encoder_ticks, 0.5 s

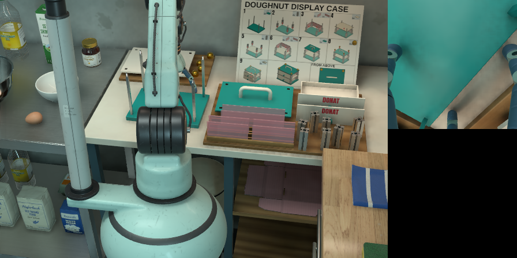R joints -9 38 91 1 52 10, 487 93 25, -16 1 -99, 99 -2 -16, 142, tips 0 -82 147, 71 41 147, -71 41 147. Torso joints 280. Base. Camera -1046 -285 1088, 77 16 -61, 17 -98 -3
1940,2483,3087,2060,2636,2158,142,0,-82,147,71,41,147,-71,41,147,280,0,0,2048

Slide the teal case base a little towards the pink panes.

1941,2491,3086,2060,2629,2157,142,0,-82,147,71,41,147,-71,41,147,280,0,0,2048
